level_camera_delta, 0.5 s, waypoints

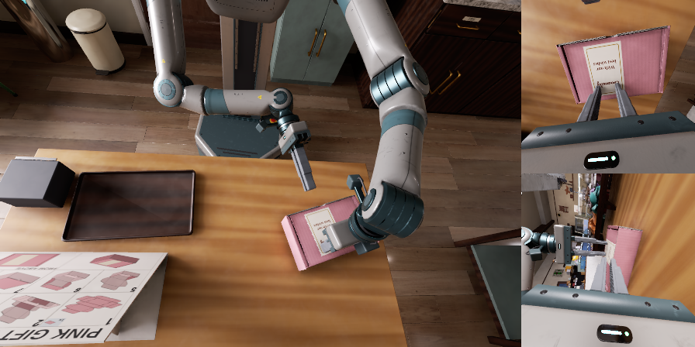R 197 581 252, 31 21 -93, -7 98 20, 9. L 250 596 97, 2 100 -5, 95 0 31, 34. Base. Camera 1482, 10 90 44, 99 -11 0

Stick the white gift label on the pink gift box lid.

R500500500500500500501 L500501500501500500512 B500500500
